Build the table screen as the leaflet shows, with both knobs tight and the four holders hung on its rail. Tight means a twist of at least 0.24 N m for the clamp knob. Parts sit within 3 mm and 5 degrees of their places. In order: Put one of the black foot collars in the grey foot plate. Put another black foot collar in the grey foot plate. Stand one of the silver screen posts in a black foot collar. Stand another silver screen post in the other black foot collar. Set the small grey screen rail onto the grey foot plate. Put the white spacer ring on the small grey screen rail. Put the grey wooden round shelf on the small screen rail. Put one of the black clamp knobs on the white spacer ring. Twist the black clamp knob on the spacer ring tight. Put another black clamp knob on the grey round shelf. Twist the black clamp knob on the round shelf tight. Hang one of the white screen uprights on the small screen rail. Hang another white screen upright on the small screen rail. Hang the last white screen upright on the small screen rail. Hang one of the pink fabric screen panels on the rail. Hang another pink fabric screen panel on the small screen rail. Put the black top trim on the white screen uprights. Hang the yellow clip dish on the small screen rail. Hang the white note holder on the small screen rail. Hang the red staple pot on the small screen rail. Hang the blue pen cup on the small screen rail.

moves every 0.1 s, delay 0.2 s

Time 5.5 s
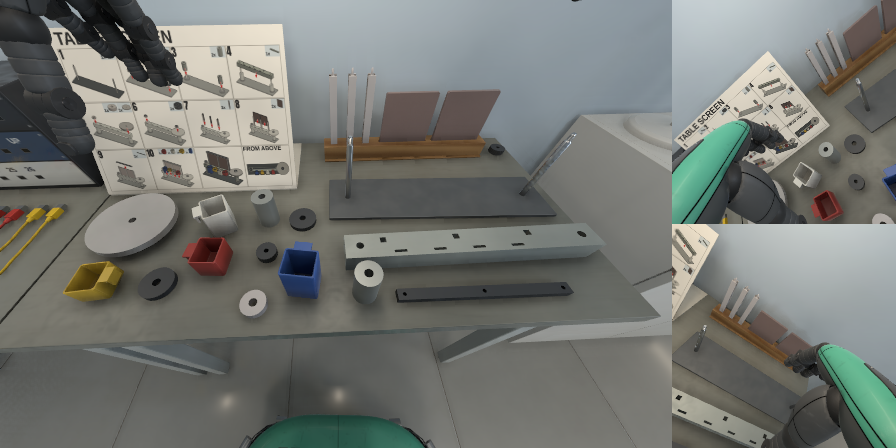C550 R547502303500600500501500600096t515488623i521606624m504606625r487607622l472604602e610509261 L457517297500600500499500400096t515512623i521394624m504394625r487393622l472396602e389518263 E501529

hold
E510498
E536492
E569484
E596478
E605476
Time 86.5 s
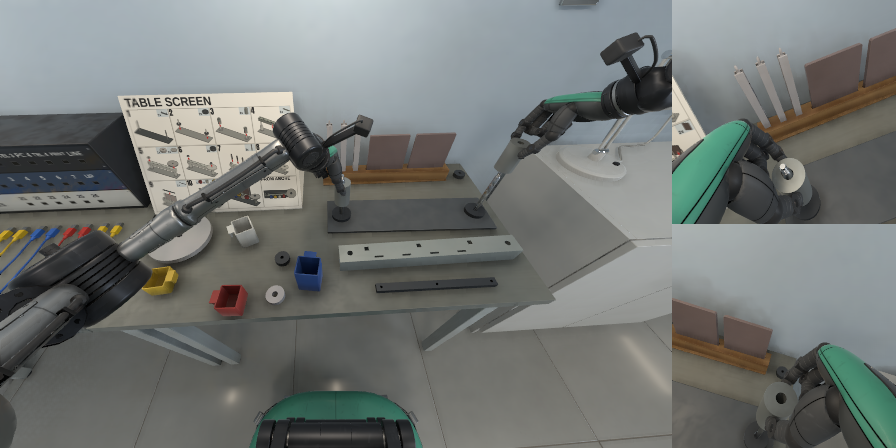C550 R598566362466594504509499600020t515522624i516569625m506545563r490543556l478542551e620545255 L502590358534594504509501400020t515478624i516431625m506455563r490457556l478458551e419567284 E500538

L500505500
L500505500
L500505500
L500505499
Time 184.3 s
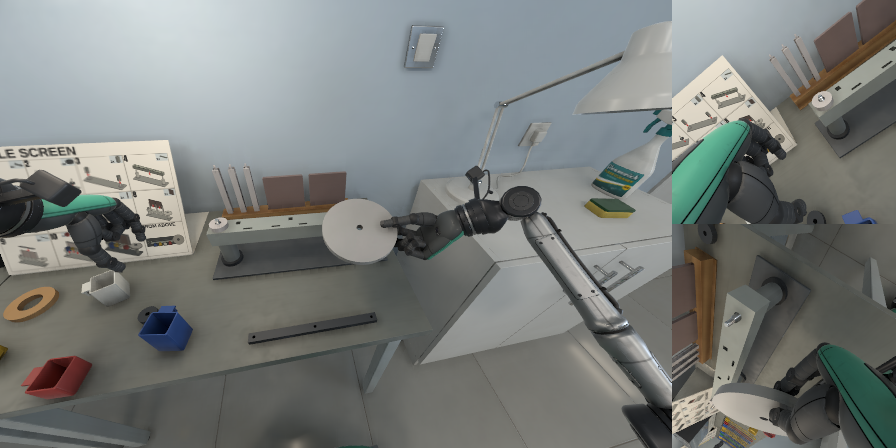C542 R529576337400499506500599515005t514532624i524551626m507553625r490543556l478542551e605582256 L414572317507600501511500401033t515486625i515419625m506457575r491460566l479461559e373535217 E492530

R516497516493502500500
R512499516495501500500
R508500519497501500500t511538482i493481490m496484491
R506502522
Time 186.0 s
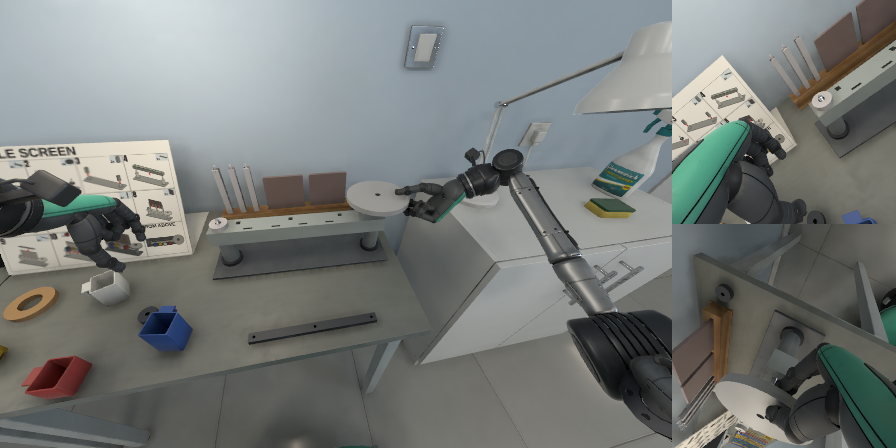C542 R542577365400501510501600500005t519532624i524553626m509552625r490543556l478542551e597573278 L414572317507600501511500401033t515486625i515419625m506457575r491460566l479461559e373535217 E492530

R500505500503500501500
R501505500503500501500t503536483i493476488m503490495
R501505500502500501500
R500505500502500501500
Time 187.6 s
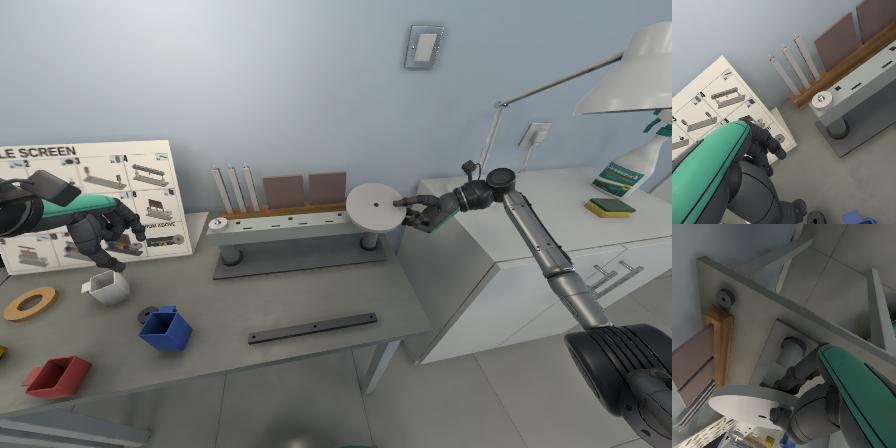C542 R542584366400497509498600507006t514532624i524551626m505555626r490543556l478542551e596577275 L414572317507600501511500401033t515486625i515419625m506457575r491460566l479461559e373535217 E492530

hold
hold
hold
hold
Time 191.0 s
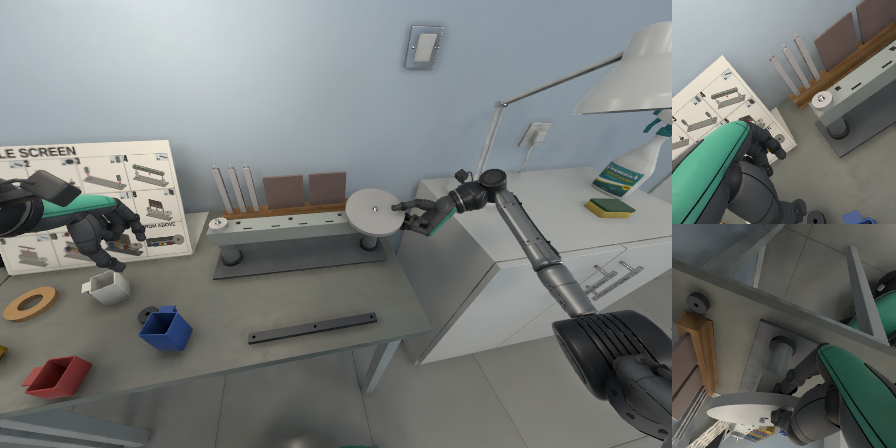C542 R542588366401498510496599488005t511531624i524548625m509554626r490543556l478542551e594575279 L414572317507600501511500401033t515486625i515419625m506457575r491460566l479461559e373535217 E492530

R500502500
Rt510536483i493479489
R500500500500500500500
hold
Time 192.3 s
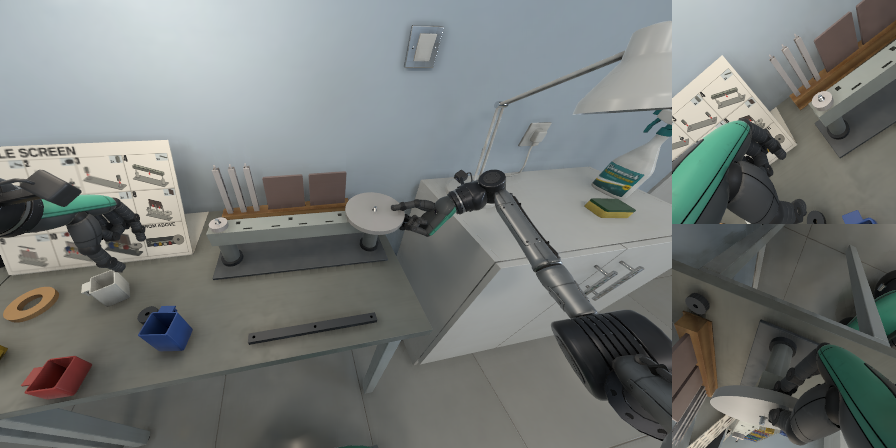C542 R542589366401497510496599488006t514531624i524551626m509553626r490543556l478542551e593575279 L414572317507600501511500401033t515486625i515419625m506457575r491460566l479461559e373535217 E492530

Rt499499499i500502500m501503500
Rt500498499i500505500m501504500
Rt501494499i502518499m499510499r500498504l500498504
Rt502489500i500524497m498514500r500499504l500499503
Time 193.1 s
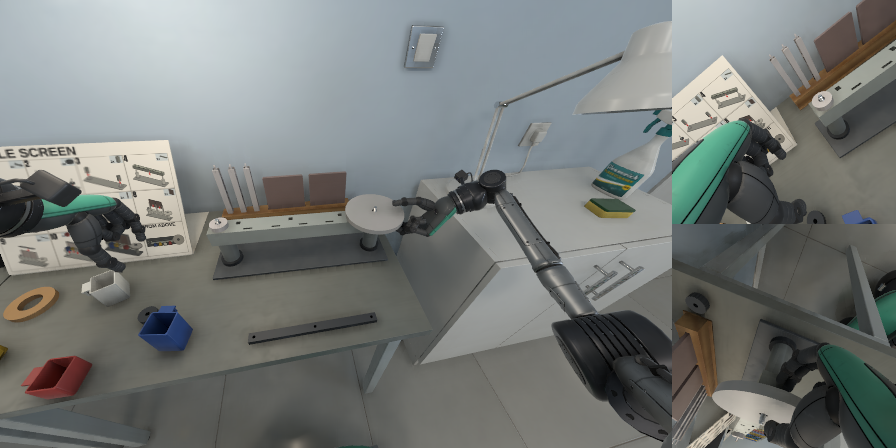C542 R542589366401497510496599488040t514517624i524574623m509571626r490541560l478540555e594576279 L414572317507600501511500401033t515486625i515419625m506457575r491460566l479461559e373535217 E492530

Ri500496501r500500502
Rr500500502
Rl501500501
Rr500499501
hold
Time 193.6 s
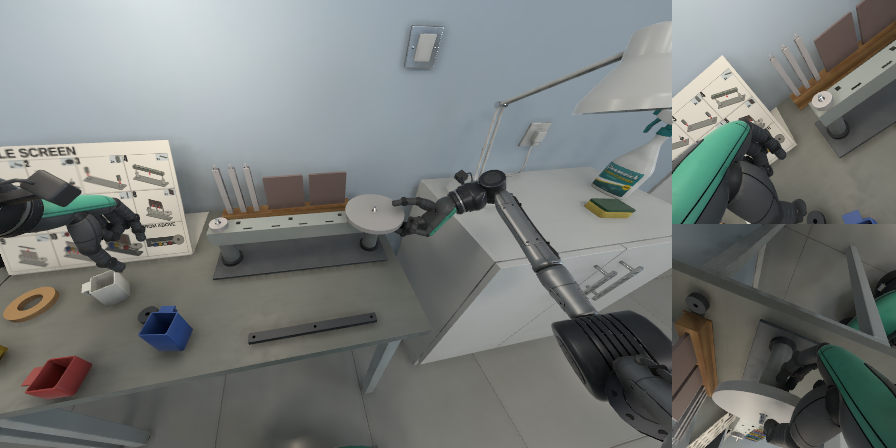C542 R542589366401497510496599488042t515518624i524576625m506576625r490541565l478540559e594576279 L414572317507600501511500401033t515486625i515419625m506457575r491460566l479461559e373535217 E492530

Rl500499501
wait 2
R502499500
R505499499
R510499499
R512500498
R514500498
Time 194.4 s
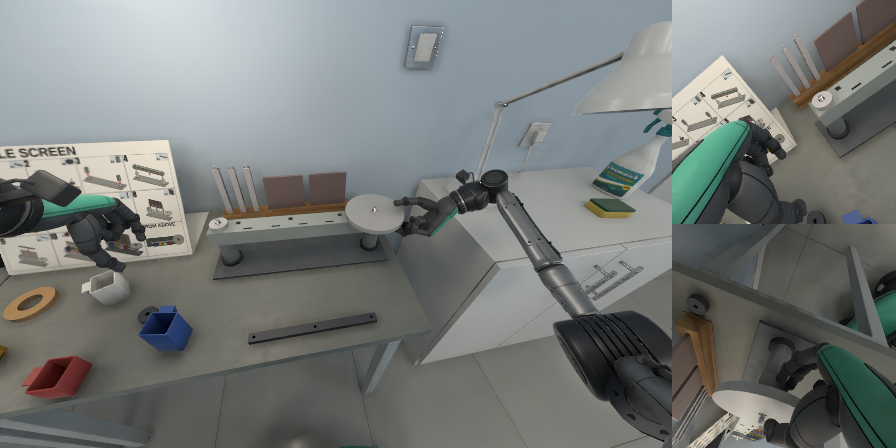C542 R543589365401497510496599488042t515518624i524576625m506576625r490540566l479539560e594575279 L414572317507600501511500401033t515486625i515419625m506457575r491460566l479461559e373535217 E492530

R515500498
R516499499
R515499499
R513499498
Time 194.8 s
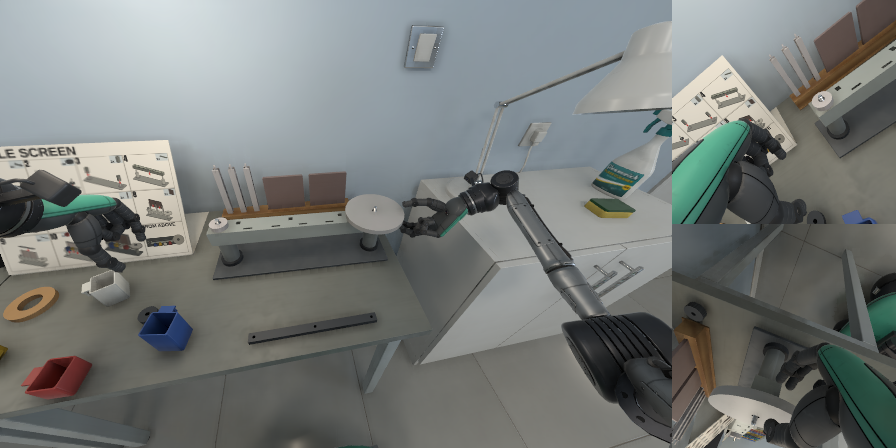C542 R549589365401497510496599488042t515518624i524576625m506576625r490540566l479539560e596575278 L414572317507600501511500401033t515486625i515419625m506457575r491460566l479461559e373535217 E492530

R511499498
R509500499
R506500500
R503500500
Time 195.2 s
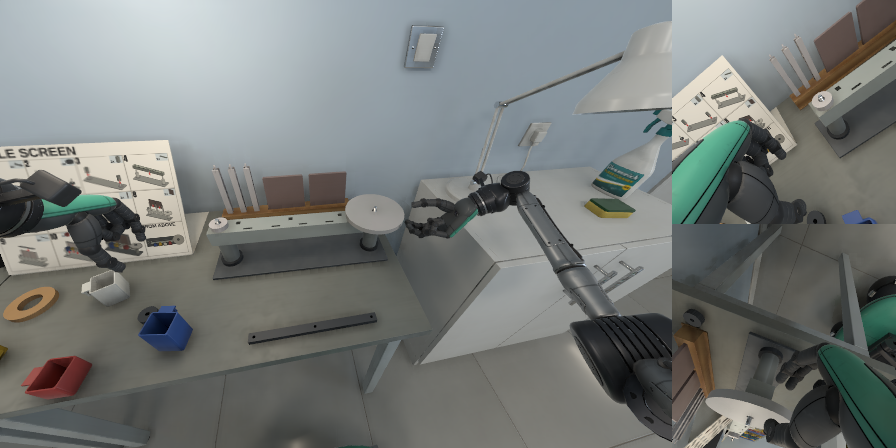C542 R554589364401497510496599488042t515518624i524576625m506576625r490540566l479539560e597573277 L414572317507600501511500401033t515486625i515419625m506457575r491460566l479461559e373535217 E492530

hold
hold
R502491499 L499500499t500499500i500501500
R505482499 L498502498t500495500i500505500m500500499r500500499
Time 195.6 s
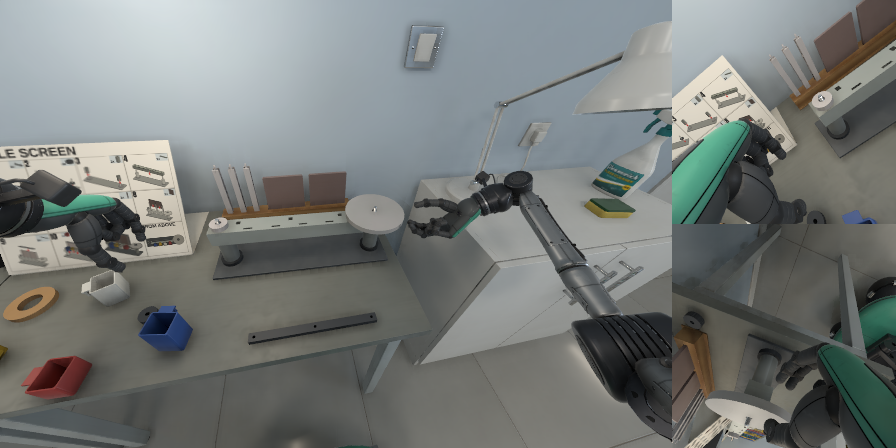C542 R555589364401497510496599488042t515518624i524576625m506576625r490540566l479539560e598573277 L414572317507600501511500401033t515486625i515419625m506457575r491460566l479461559e373535217 E492530

R508473499 L498503497t500499500i500501500r499500500
R509469499 L497504497500500501500
R507470498501499499500 L497505497
R504476498503497498500 L496506497m500500501
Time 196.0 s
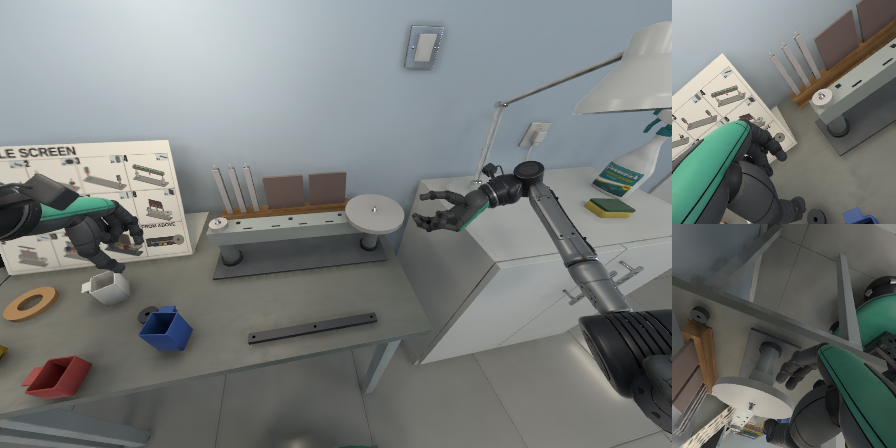C542 R558581364401497510496599488042t515518624i524576625m506576625r490540566l479539560e599571278 L413573316507600501511500401030t515484625i515422625m506457574r490460566l479461559e373534216 E492530

R502481498505494496500 L496506497
R501485499507492494500 L496506498500500501500
R500487499509491493500 L496506498
R499488499509491492500 L496505498
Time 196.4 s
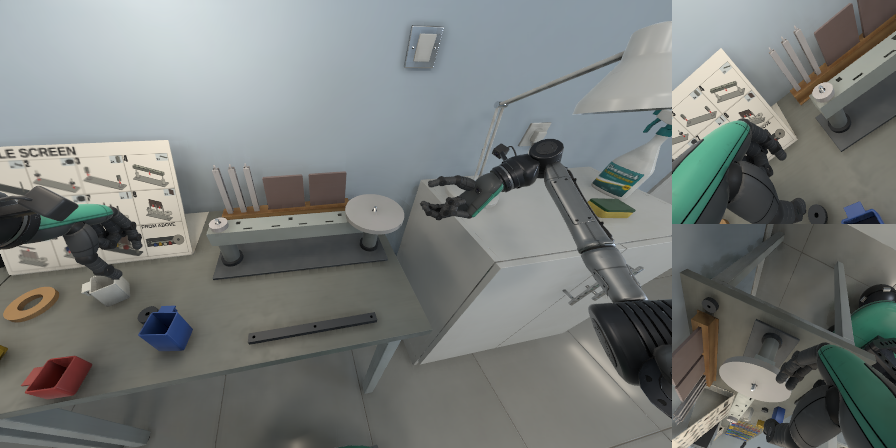C542 R559572363400501505501600493042t515518624i524576625m506576625r490540566l479539560e601567280 L412576315506600501511500401031t515485625i515421625m506457575r490460566l479461559e373531214 E492530

R498489499509491492500 L496506497
R498489499509490492500e503486506 L497506497
R498490499509490492500e505484504 L496506497500500501500
R498490499509491492500e504486504 L497506498
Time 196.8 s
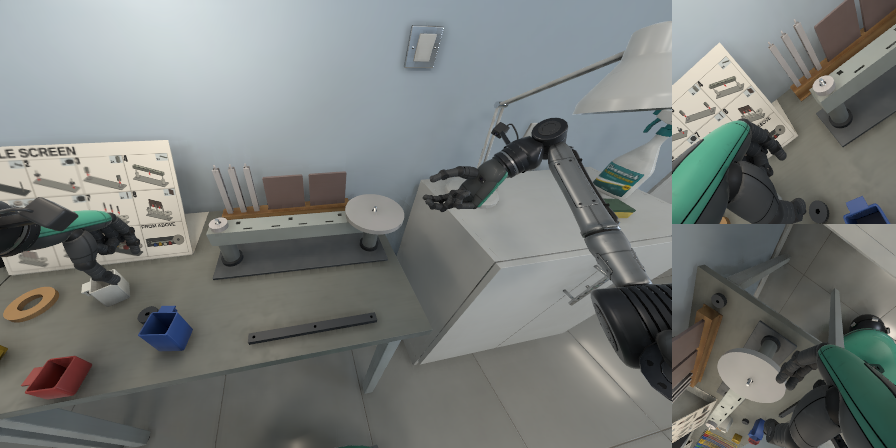C542 R559567362401513492512599507042t515518624i524576625m506576625r490540566l479539560e600563283 L410578314505600501511500401031t515485625i515421625m506457575r490460566l479461559e374530212 E492530

R497490498509491492500e501490504 L497506497500500501500
R497491498509491492500e502490503 L497507496
R496491498509491493500e504488502 L496506497
R495492498509491493500e503489502 L497506498500500501500
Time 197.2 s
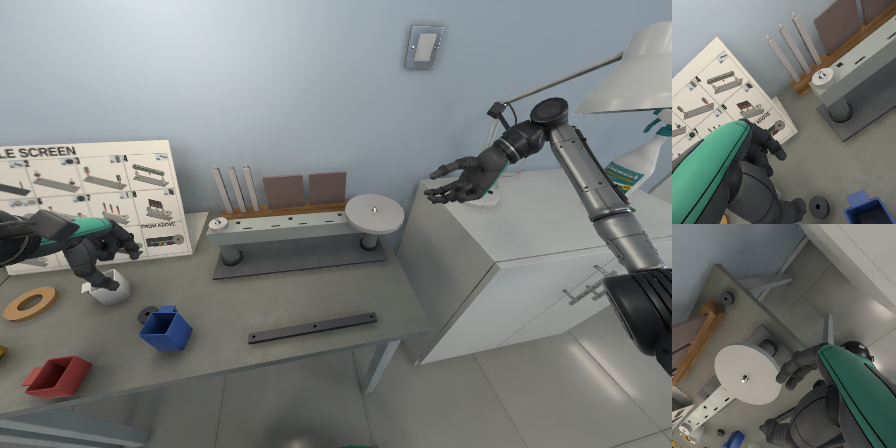C542 R558564361405525482521595521042t515518624i524576625m506576625r490540566l479539560e602557284 L408581313504600501511500401031t515485625i515421625m506457575r490460566l479461559e374528211 E492530

R495493498509490492500 L497506499
R496493499509490492500 L497506498
R495494499509491492500 L497506498
R495493499509491492500 L497506498500500501500
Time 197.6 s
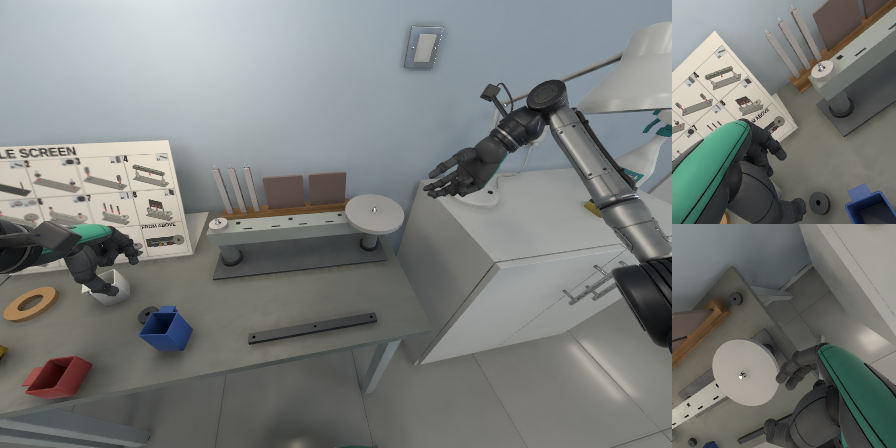C542 R556562361412539473527589537042t515518624i524576625m506576625r490540566l479539560e602553285 L407584313503600501511501401031t515485625i515421625m506457575r490460566l479461559e374527210 E492530

R495494498509491492500 L498506498
R495494499509491493500 L498507498
R494495499509491493500 L498507498
R493495499509490492500 L498506499499500501500
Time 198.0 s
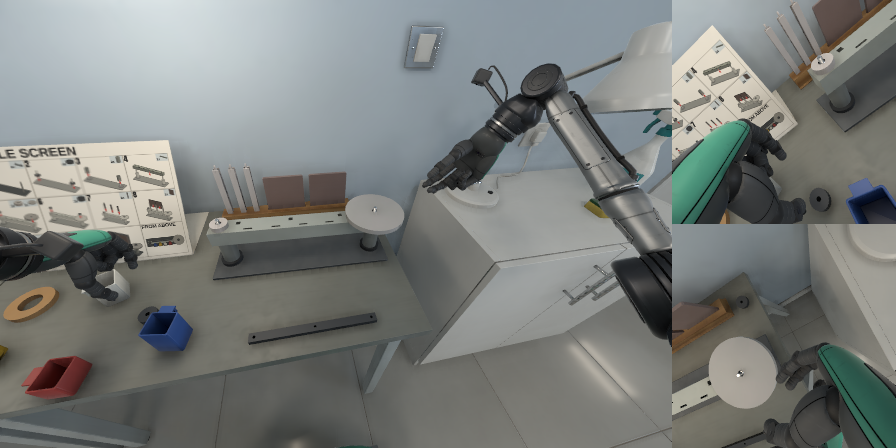C542 R555560360421552468531580552042t515518624i524576625m506576625r490540566l479539560e602551287 L406586312502600501511501401031t515485625i515421625m506457575r490460566l479461559e374526209 E492530

R493496499509491492500 L498506499
R493496499509491492500 L499506499500500501500
R494498499509491492500 L499506499
R494497499509490493500 L499506499
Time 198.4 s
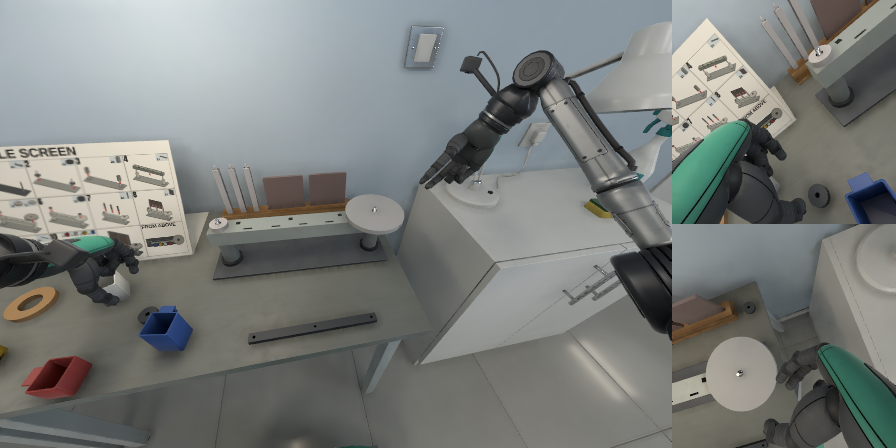C542 R553558360430563465532570564042t515518624i524576625m506576625r490540566l479539560e601550288 L405589311501600500511500401031t515485625i515421625m506457575r490460566l479461559e374526209 E492530

R494498499509490493500 L499507499500500501500
R493498499509491492500 L499507499
R493499499509491492500 L499507499
R493498499509491493500 L498506499
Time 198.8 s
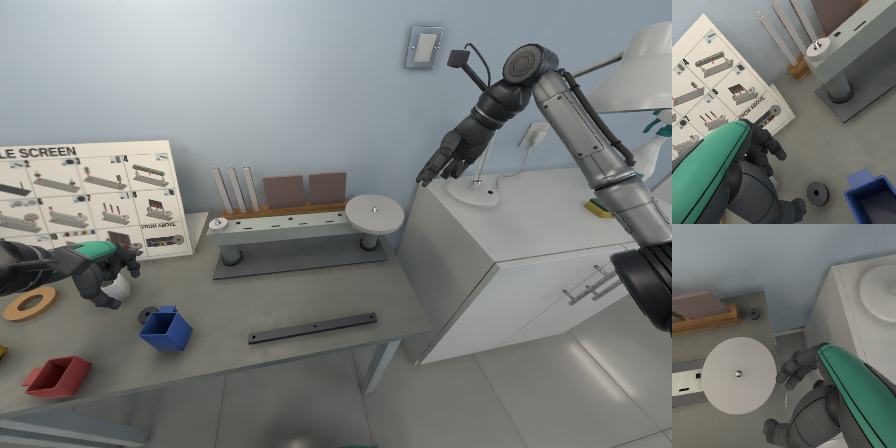C542 R550558359444575466528556578042t515518624i524576625m506576625r490540566l479539560e601549288 L405592311500600500511500401031t515485625i515421625m506457575r490460566l479461559e374526210 E492530

R493499499509491493500 L499506499
R492499500509491492500 L499506499
R491499500509491492500 L500507499
R490499500509490492500 L499507499
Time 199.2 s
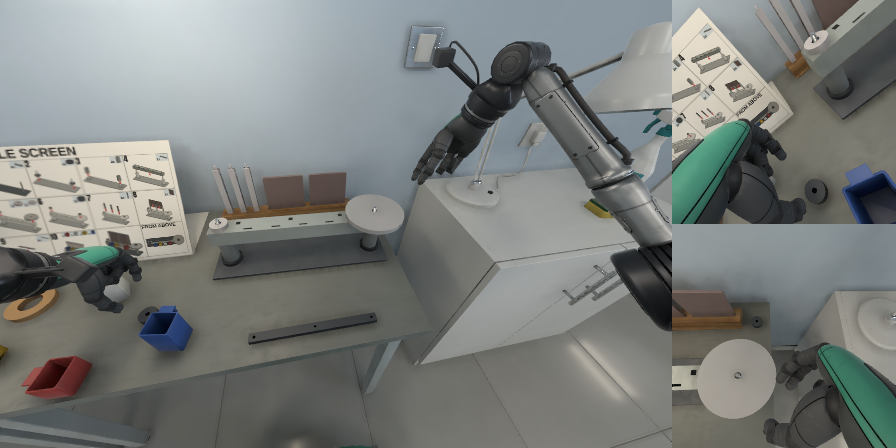C542 R548558359457585470523543587042t515518624i524576625m506576625r490540566l479539560e601548288 L404595311500600500511500401031t515485625i515421625m506457575r490460566l479461559e374527210 E492530

R489500500509490492500 L499507499
R489500501509491493500 L499507499
R489500501509491493500 L500507499
R489500501509491492500 L500507499
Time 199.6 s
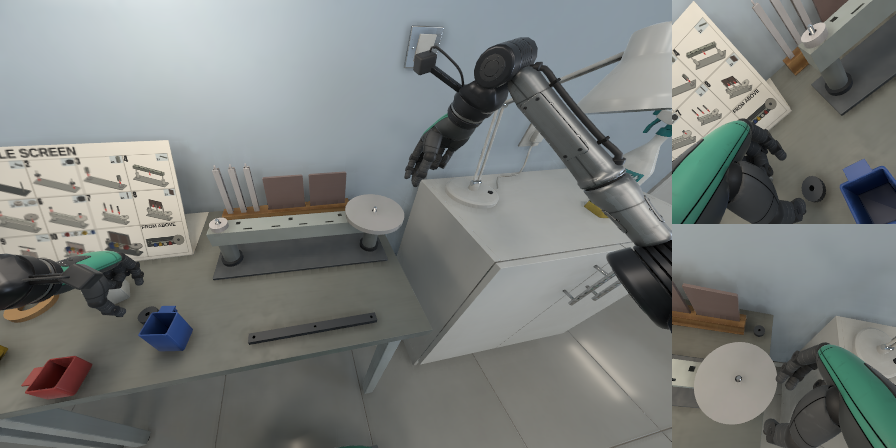C542 R544558360471593476515529595042t515518624i524576625m506576625r490540566l479539560e600548289 L404598310500600500511500401031t515485625i515421625m506457575r490460566l479461559e374527210 E492530

R488501501509491492500 L499507499
R488502501509491493500 L499507499
R489501501509490493500 L500507500
R490502500508491492500 L500507500
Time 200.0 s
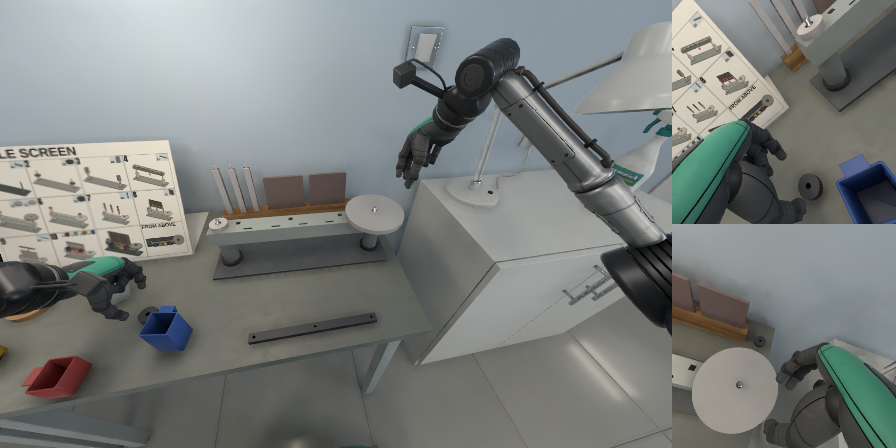C542 R540559361484598486504515599042t515518624i524576625m506576625r490540566l479539560e599548290 L404601310500600500511500401031t515485625i515421625m506457575r490460566l479461559e374528210 E492530

R490502501508492493500 L500506500
R490502501507493494500 L500506500
R492502501505494496500 L500505500
R495501501504496497500 L500503500
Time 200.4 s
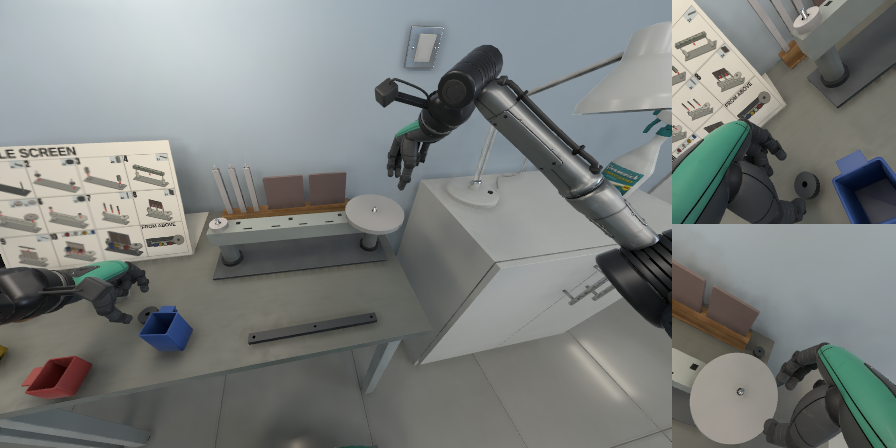C542 R536560361496600496493504600042t515518624i524576625m506576625r490540566l479539560e599549290 L404604310500600500511500401031t515485625i515421625m506457575r490460566l479461559e374529211 E492530

L500501500
R499501500
hold
hold
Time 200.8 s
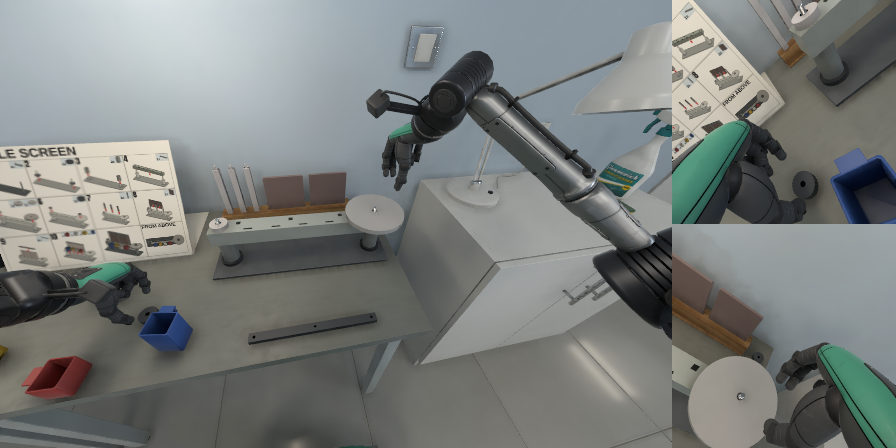C542 R535560362500600500488500599042t515518624i524576625m506576625r490540566l479539560e598549290 L404605310500600500511500401031t515485625i515421625m506457575r490460566l479461559e374530211 E492530

hold
L500502499
L500504499
L500505499
L500506500
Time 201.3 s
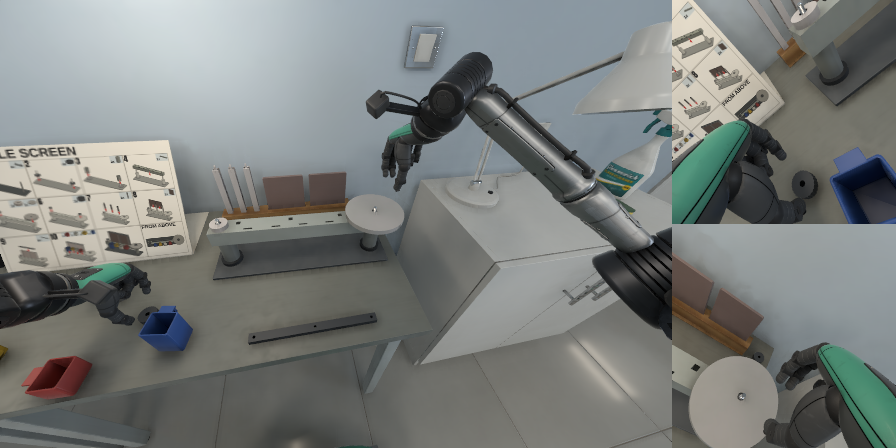C542 R534560362500600500488500599042t515518624i524576625m506576625r490540566l479539560e598549290 L404606310500600500511500401031t515485625i515421625m506457575r490460566l479461559e374530211 E492530

L500506500
L500506499
L500506499
L500506500
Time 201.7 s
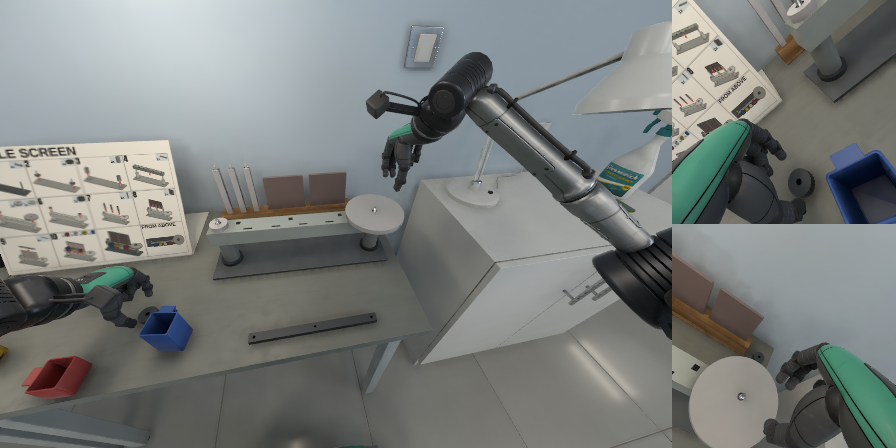C542 R534560362500600500488500599042t515518624i524576625m506576625r490540566l479539560e598549290 L404608310500600500511500401031t515485625i515421625m506457575r490460566l479461559e374531212 E492530

L500506500
L500506500
L500506500
L500506500
